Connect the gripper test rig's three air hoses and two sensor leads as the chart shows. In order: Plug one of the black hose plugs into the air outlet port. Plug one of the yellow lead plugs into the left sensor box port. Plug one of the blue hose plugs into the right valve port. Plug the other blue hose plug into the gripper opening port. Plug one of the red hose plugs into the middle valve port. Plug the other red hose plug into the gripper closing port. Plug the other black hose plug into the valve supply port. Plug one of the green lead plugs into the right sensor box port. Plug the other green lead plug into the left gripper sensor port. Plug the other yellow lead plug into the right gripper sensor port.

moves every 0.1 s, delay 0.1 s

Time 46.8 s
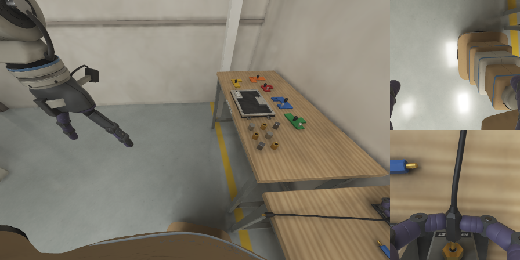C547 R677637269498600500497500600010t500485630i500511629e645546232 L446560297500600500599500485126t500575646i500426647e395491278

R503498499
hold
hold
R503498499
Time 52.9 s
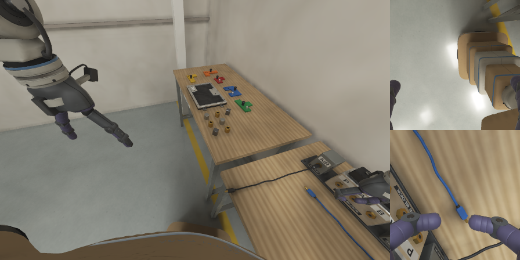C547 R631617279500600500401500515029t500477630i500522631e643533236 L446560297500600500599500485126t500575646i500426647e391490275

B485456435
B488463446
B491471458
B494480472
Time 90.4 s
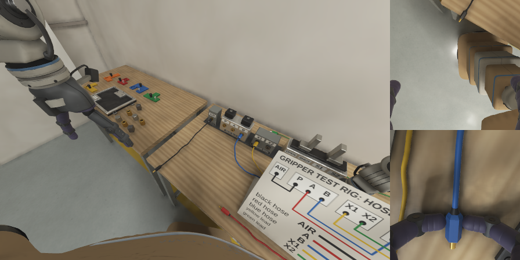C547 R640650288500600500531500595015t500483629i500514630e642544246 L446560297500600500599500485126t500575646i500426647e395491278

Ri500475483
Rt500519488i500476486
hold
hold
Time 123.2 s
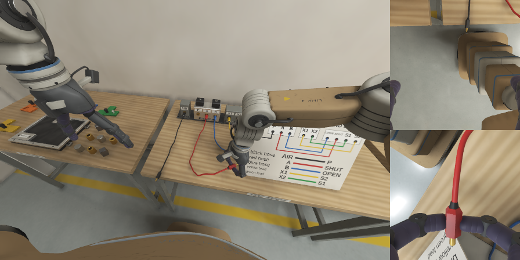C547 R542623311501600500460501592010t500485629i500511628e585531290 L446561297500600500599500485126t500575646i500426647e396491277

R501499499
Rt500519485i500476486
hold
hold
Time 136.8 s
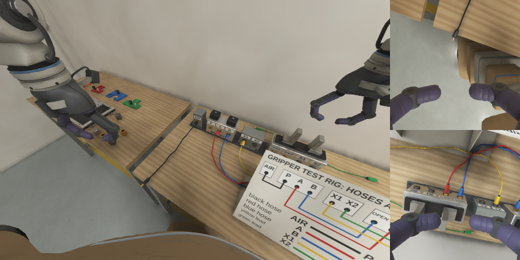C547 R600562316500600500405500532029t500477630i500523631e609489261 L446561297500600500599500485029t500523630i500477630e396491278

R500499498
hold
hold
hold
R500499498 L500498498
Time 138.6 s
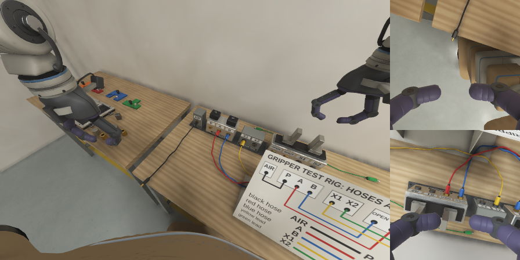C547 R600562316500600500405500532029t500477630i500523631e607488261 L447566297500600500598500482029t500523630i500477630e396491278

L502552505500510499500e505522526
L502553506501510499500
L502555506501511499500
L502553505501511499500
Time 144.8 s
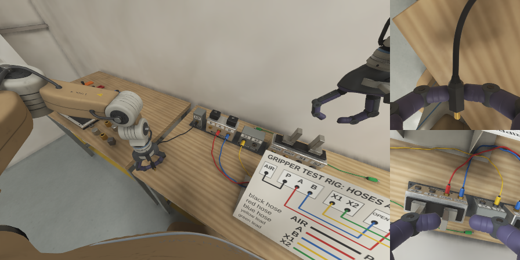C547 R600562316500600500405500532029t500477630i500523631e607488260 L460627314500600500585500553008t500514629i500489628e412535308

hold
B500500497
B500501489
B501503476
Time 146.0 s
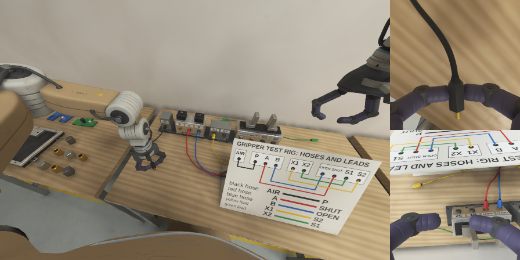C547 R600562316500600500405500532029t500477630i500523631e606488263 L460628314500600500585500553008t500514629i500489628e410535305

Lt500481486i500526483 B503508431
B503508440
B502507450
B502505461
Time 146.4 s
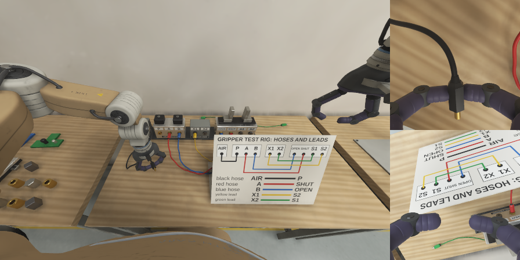C547 R600562316500600500405500532029t500477630i500523631e607488262 L460628314500600500585500553008t500514629i500489629e411535306

B501503473
B500501487
hold
hold
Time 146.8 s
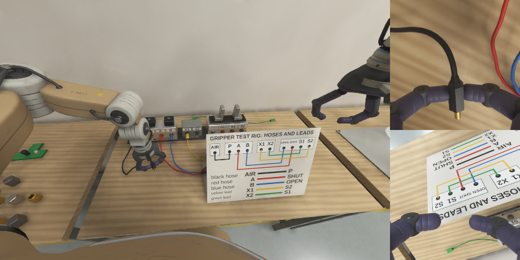C547 R600562316500600500405500532029t500477630i500523631e607488260 L460628314500600500585500553008t500514629i500489629e412535308

hold
B500500500
hold
L499499500500496500500
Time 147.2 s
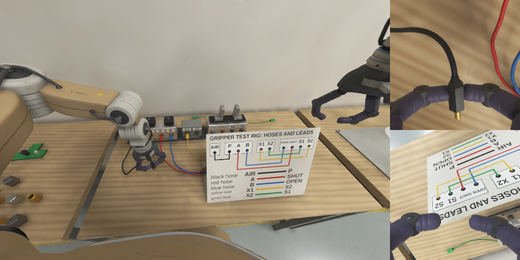C547 R600562316500600500405500532029t500477630i500523631e607488260 L460628314500600500585500553008t500514629i500489629e412535308

L497499504499485502500e505493502
L495499508498475503500e508494502
L494500509498471503500e504498502
L494500509498470502500e501501501
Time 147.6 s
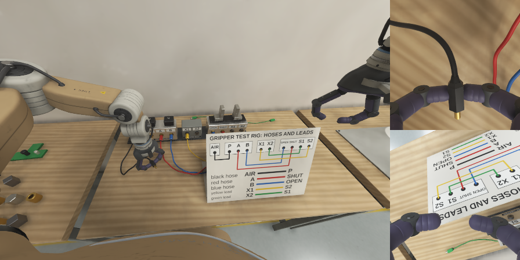C547 R600562316500600500405500532029t500477630i500523631e607488260 L458628316498600498568503573008t500514629i500489629e414533308

L494500509498472502500e504497501
L494500509497471502500e505497501
L495499509497471501500e503500500
L494500508497472501500
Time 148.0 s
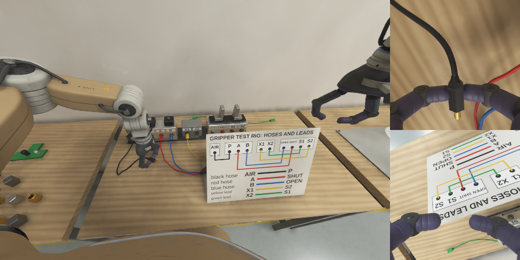C547 R600562316500600500405500532029t500477630i500523631e607487260 L456628320497600492531508595008t500514629i500489629e415532308

L493499509497471501500
L494500509497471500500
L494500509497471500500
L494500509497471500500
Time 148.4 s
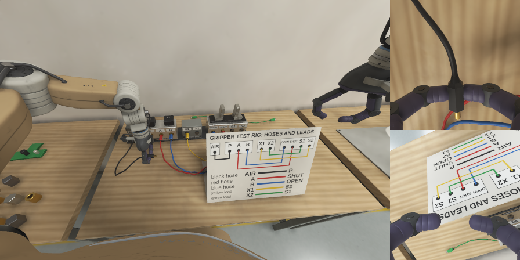C547 R600561315500600500405500532029t500477630i500523631e607487260 L454628325501599487488513598008t500514629i500489629e413534308

L494500508497472499500
L494500509497471498500
L494501509497471498500
L495501509497472498500
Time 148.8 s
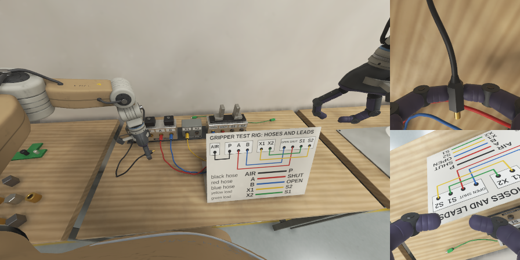C547 R600561315500600500405500532029t500477630i500523631e607487260 L451629329509598484449518584008t500514629i500489629e410537307

L494500509497471498500
L495500508498471497500
L495501508499471497500
L495501508499471497500
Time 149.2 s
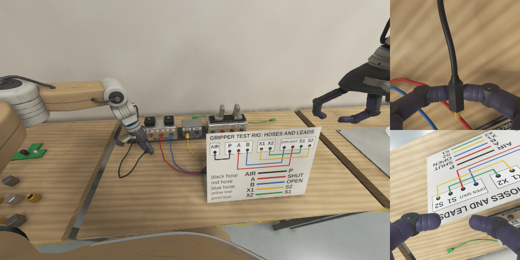C547 R600561315500600500405500532029t500477630i500523631e607487260 L449629333519597486419523554008t500514629i500489629e405540305

L496501509499471497500e489505493
L496501509499472497500
L497501509499471496500i500526484
L496503512500474496500
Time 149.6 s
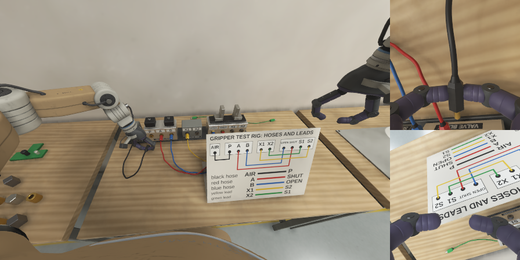C547 R600562315500600500405500532029t500477630i500523631e607488260 L448631338527596494405528515008t500514629i500489629e399544302

L495506520500483498500
L495510527500490499500
L499513525
L501512518501499500500
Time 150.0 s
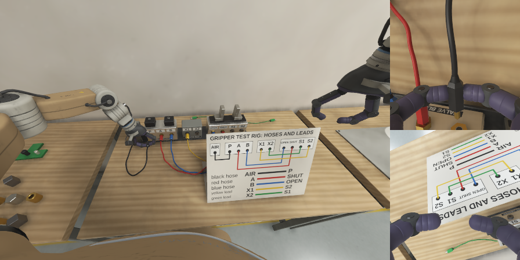C547 R600562316500600500405500532029t500477630i500523631e607488260 L446635348531595500405531492008t500514629i500489629e400547302

L501506507
hold
hold
hold
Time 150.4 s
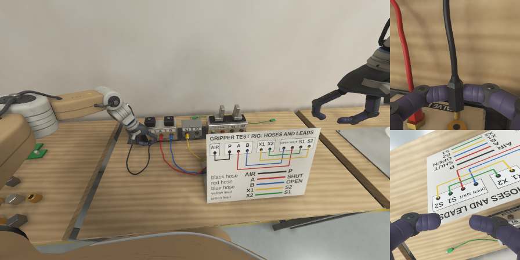C547 R600562315500600500405500532029t500477630i500523631e607488260 L446638351531595501405531493008t500514629i500489629e405549304

hold
hold
hold
L501498501
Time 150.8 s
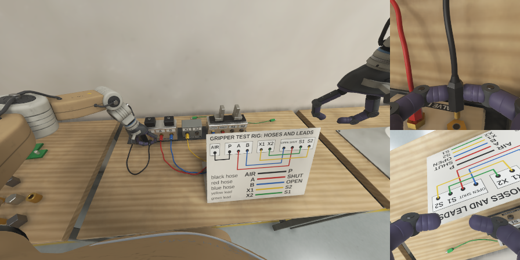C547 R600562315500600500405500532029t500477630i500523631e607488260 L446638351531595501405531493008t500514629i500489629e405549304

L502498503
L501498504
L500498504
L500498503
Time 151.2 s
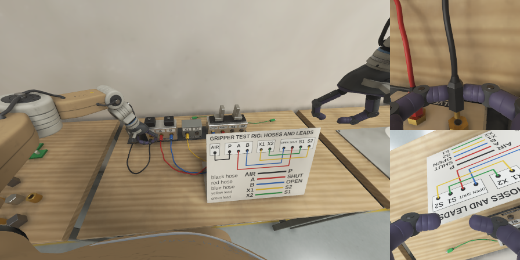C547 R600562315500600500405500532029t500477630i500523631e607488260 L447638353531595501405531493008t500514629i500489629e407549305

L500499502
L500499502
L500498502
L500498502
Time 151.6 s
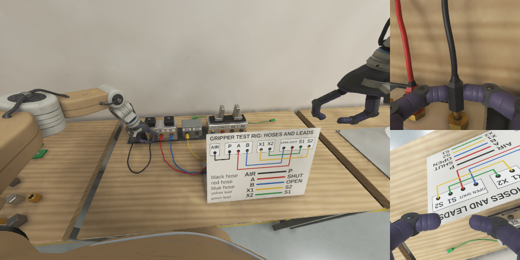C547 R600562315500600500405500532029t500477630i500523631e607488260 L446638355531595501405531493008t500514629i500489629e409549306

L500498503
hold
hold
hold
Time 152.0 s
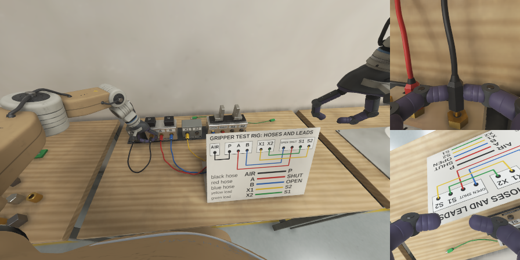C547 R600562316500600500405500532029t500477630i500523631e607488261 L446638356531595501405531493008t500514629i500489629e411549307

L500498503
L500498506
L500498506
L500498508
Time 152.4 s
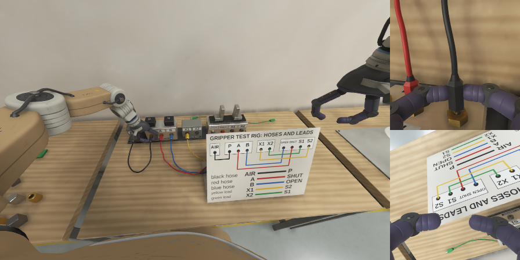C547 R600562316500600500405500532029t500477630i500523631e607488261 L446638357531595500405531493008t500514629i500489629e412549307

L500498510
L499497511t500482487i500527479
L499497512
L500497510
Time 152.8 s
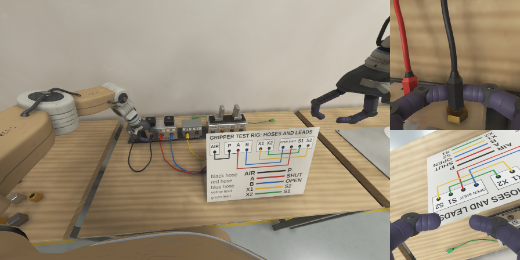C547 R600562316500600500405500532029t500477630i500523631e607488262 L446638359531595500405531492008t500514629i500489630e417550309

L500496510
hold
L500497506
L500497503
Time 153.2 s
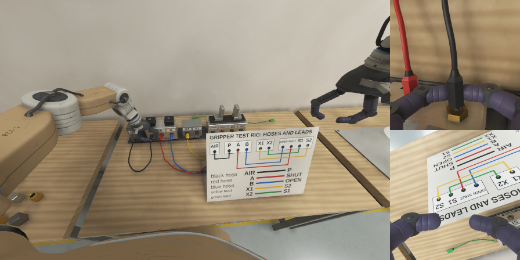C547 R600562317500600500405500532029t500477630i500523631e607488263 L446638360531595500405531492008t500514629i500489629e418550310

L500497500
L500497499
hold
hold
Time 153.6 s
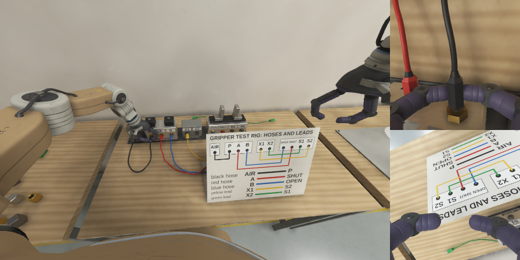C547 R600562316500600499405500532029t500477630i500523631e607488261 L446638358531595501405531493008t500514628i500489629e414549308

L501497498
L501497497
hold
hold
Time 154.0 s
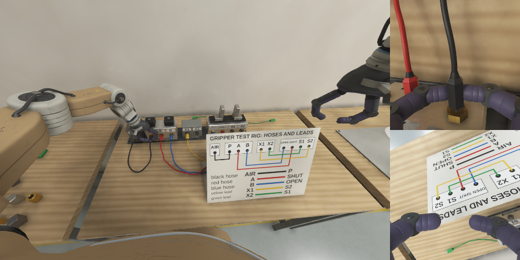C547 R600562316500600500405500532029t500477630i500523631e607488260 L446638357531595501405531493008t500514628i500489629e413549307

hold
Lt500491495i500516491
Lt500499500i500501500
Lt500502500i500499500
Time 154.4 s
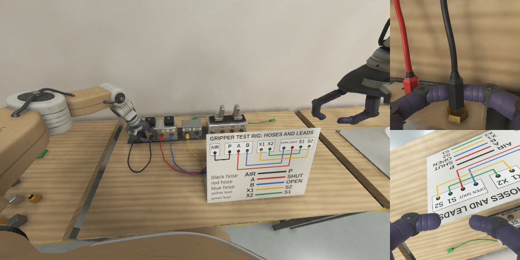C547 R600562315500600500405500532029t500477630i500523631e607488260 L446638357531595501405531493009t500515629i500489630e413549307

Lt500503499i500497500
Lt500503499
hold
Li500498500
Lt500499501i500497500
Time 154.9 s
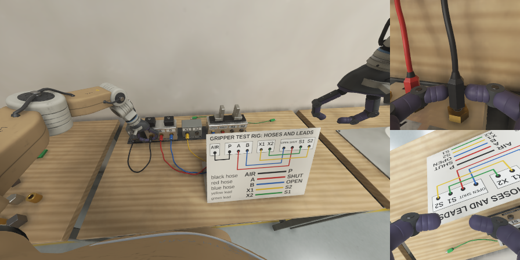C547 R600562315500600500405500532029t500477630i500523631e607488260 L446638357531595501405531493017t500519629i500485630e413549307

Lt500499501
L499498498
L498497498
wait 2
Lt500495501i500504501
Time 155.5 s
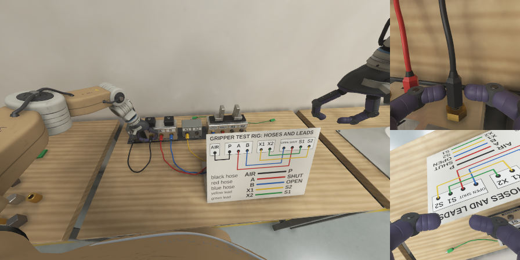C547 R600562315500600500405500532029t500477630i500523631e607488260 L446638357531595501405531493018t500518629i500483630e413549307

hold
Lt500496500i500505500
Lt500498498i500505497
Lt500491493i500517489
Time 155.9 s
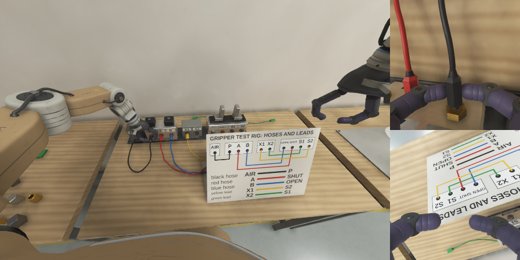C547 R600562315500600500405500532029t500477630i500523631e607488260 L446638357531595501405531493012t500514631i500485631e413549307

Lt500484488i500526480
Lt500482487i500527479
Lt500482488i500528480
hold
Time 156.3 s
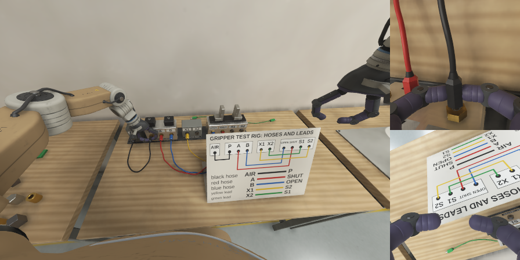C547 R600562315500600500405500532029t500477630i500523631e607488260 L446638357531595501405531493008t500513628i500488629e413549307

hold
Lt500482488
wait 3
L500497499
L500497501
L500498504
L500498507
L499498509
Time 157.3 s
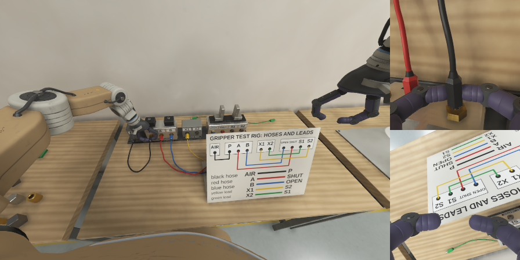C547 R600562316500600500405500532029t500477630i500523631e607488260 L446638358531595500405531493008t500513629i500488629e414549308

L499497511
L499497511
L499496510
L499496510
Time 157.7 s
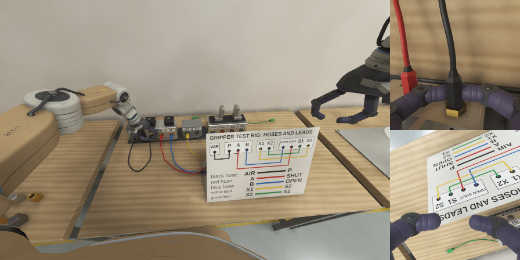C547 R600562316500600500405500532029t500477630i500523631e607488262 L445638360531595500405531492008t500513629i500488629e420550310

L499496507
L500497503501499500500
L500497499
L500497497
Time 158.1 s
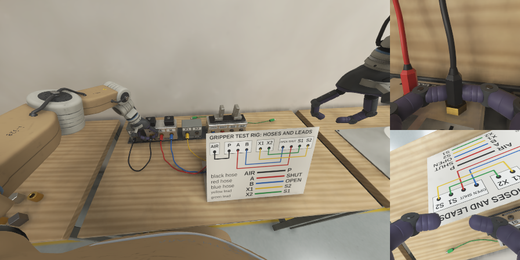C547 R600562317500600500405500532029t500477630i500523631e606488262 L445638361531595501405531492008t500513629i500488629e419550310

L501497496
hold
hold
L501497495
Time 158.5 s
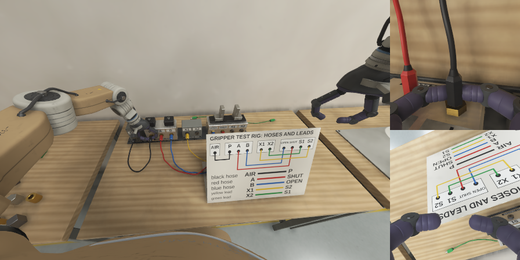C547 R600562316500600499405500532029t500477630i500523631e607488260 L446638359531595501405531492008t500513629i500488629e415549308

L501497494
hold
hold
hold
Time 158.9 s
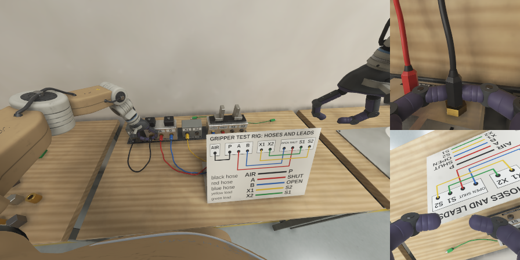C547 R600562315500600500405500532029t500477630i500523631e608487259 L446638358531595501405531492008t500513629i500488630e414549307

Lt500490494i500516491
Lt500500499i500501500
Lt500502500i500499500
Lt500504500i500497500
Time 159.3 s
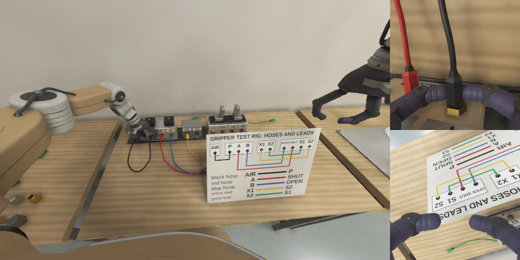C547 R600562315500600500405500532029t500477630i500523631e608487259 L446637358531595501405531492011t500515629i500487630e414549307

Lt500507501i500493500
Lt500507501i500492500
Lt500504500i500495500
Lt500501500
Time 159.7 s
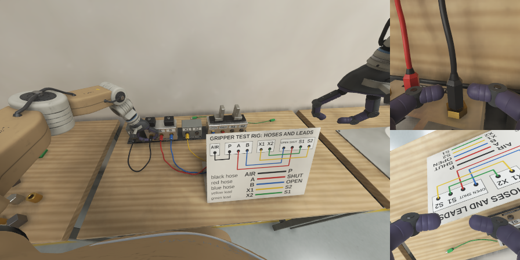C547 R600562315500600500405500532029t500477630i500523631e607488260 L446637358531595501405531492025t500522630i500480631e414549307

hold
hold
L499492496
L497482495
L494469493500501501500
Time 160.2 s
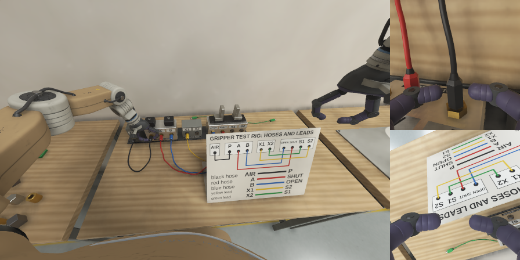C547 R600562315500600500405500532029t500477630i500523631e607488260 L446637358531595501405531492026t500522630i500479631e413549307

L494458491500502503500
L496449490500502505500t500501500i500499500
L501447490499502506500e501463501
L506446490499503507500i500499500e508455501
